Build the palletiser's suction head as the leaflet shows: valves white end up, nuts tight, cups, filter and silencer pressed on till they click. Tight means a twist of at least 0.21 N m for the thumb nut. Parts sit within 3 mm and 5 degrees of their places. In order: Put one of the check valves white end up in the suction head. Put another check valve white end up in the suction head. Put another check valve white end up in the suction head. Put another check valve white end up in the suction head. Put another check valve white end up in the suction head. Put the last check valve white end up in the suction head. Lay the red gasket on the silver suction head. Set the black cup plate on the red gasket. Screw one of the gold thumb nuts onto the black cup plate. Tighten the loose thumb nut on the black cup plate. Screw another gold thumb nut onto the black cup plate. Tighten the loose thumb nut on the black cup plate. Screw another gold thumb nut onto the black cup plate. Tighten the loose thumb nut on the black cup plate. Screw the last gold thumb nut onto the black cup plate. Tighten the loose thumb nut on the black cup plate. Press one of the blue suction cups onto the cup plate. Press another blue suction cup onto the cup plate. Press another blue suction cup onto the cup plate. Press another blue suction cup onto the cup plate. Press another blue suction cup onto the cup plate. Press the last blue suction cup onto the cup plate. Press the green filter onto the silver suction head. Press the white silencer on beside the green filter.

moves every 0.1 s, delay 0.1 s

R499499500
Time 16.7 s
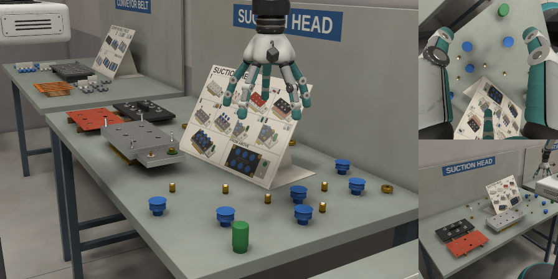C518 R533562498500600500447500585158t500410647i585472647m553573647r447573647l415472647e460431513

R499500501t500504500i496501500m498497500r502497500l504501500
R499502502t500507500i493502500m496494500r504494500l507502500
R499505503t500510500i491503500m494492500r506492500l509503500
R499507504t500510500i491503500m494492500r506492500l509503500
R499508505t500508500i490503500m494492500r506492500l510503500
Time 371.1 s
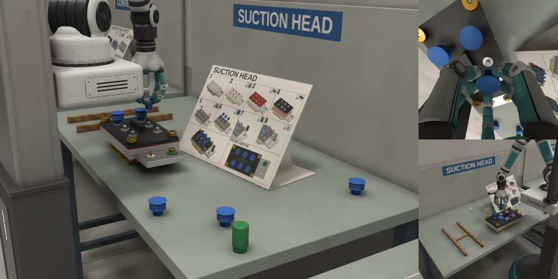C518 R456588623500600500562500421035t500477646i522493646m516523646r484521646l476492646e440439571

hold
R500499498m497496498
R501499498
hold
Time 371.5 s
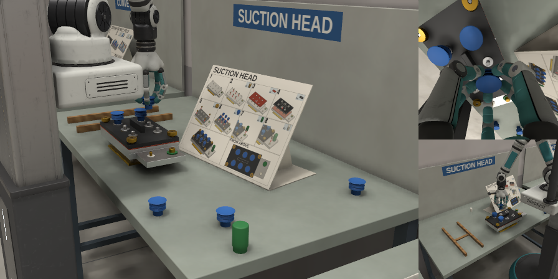C518 R456588623500600500562500421035t500477646i523492647m516522647r484521646l475492646e440439571

hold
hold
R499506499
R498514499499500501500
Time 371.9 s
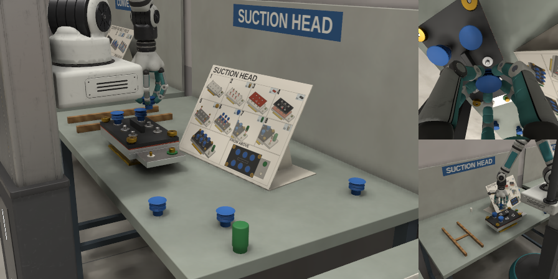C518 R456589623500600500562500421035t500477646i523492647m516522647r484521646l475492646e440439571

R498519500
R500520500500501500500
R500515499501507500500
R500509498500514500500
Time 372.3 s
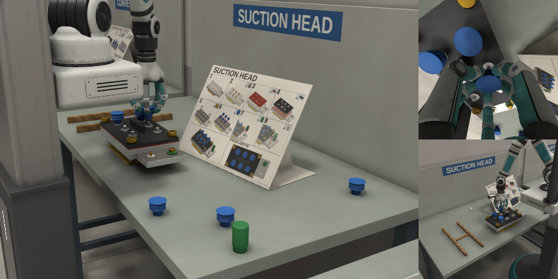C518 R456597623499600499560499420035t500477646i523492647m516522647r484520646l475492646e443443578

R500504498500518500500
R500503499500518500500
R500503498500518500500i495502498m497495498l505502498
R500503499501518500500t500504498i494502497r502495498
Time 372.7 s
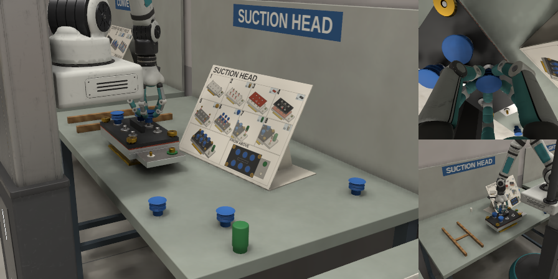C518 R456600623499600499537499407034t500477646i523492647m516522646r484520646l475492646e444445581

R500504499501518500500l506502498
R500505498500517500500l505502498
R500502499500510500500l504502498
R500500499500503500500i494502498m497496498r503496498
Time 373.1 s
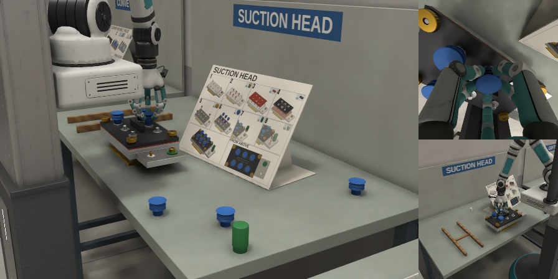C518 R456601623499600499512500401036t500476646i523492647m516522647r483521646l475492646e444446582

Rt500504498i495502498
hold
Rt500506498i492502497m496494497r505494497l506502498
R500500498t500509496i487503494m493490495r508489495l510504496
R500502498t499512494i483505491m490486492r511486492l514505493
